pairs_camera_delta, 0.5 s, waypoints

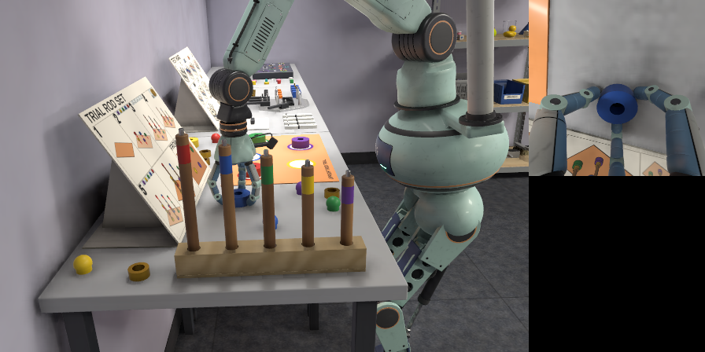R -60 46 1067, 4 93 36, -17 36 -92, 55, tips 0 -36 146, 31 18 146, -31 18 146. Base. Camera 433, -4 -93 -35

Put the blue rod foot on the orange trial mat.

position x=+1 y=-1 z=+0 grip=-23 thumb thumb_x=+0 thumb_y=+23 thumb_z=-8 index index_x=-29 index_y=-16 index_z=-13 middle middle_x=+29 middle_y=-16 middle_z=-12 | base forward=+0 left=+0 turn_left=+0.0
